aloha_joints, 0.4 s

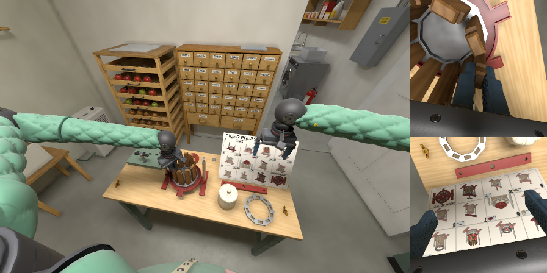R joints 86 55 -88 132 -93 90 -103, 568 -190 353, 0 0 -100, 0 100 0, 110. L joints 84 62 -109 133 71 -75 128, 531 252 189, 0 0 -100, -81 58 0, 11. Torso joints 835. Camera 146 15 801, 73 13 -67, 17 -99 0
[1.470, 1.077, -1.894, 2.316, 1.240, -1.303, 2.240, 0.10, 1.504, 0.968, -1.539, 2.308, -1.620, 1.579, -1.802, 1.00, 0.835]

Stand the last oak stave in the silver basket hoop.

[1.468, 1.076, -1.895, 2.314, 1.238, -1.301, 2.239, 0.29, 1.504, 0.968, -1.539, 2.307, -1.620, 1.579, -1.803, 1.00, 0.835]
